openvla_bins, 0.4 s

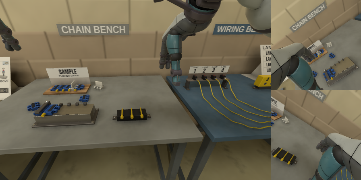R 112 -63 391, 0 87 49, -3 -49 87, 119, tips 21 -14 152, 30 130 154, 6 130 155. L -386 -108 314, 0 87 49, 3 49 -87, 119, tips 21 14 152, 30 -130 154, 6 -130 154. Base. Camera 1250, 0 -87 -49

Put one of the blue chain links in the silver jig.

128 128 128 128 128 128 255 128 128 128 128 128 128 128 128 128 128 128 128 128 128 128 220 128 128 128 124 128 128 128 167 116 128 128 128
